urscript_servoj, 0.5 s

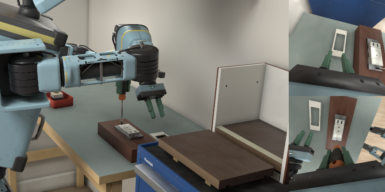R joints 111 5 -85 93 -86 94 145, 411 57 202, 0 1 -100, -84 -55 -1, 33. L joints 82 34 -69 85 -89 60 -39, 561 77 86, 12 -63 -77, -98 -18 0, 30. Torso joints 470. Base. Camera -88 -1563 728, 32 90 -31, 95 -32 5
servoj([1.9454, 0.0848, -1.4871, 1.6246, -1.5068, 1.6422, 2.5385]) # right
rq_move(179) # right
servoj([1.4252, 0.5882, -1.2060, 1.4865, -1.5472, 1.0546, -0.6742]) # left
rq_move(186) # left
set_torso([0.470])
set_base([0.000, 0.000, 0.0000])

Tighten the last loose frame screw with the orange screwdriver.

servoj([1.9456, 0.0770, -1.4783, 1.6164, -1.5050, 1.6603, 2.1662]) # right
rq_move(255) # right
servoj([1.4253, 0.5885, -1.2063, 1.4883, -1.5482, 1.0543, -0.6724]) # left
set_base([0.000, 0.000, -0.0001])
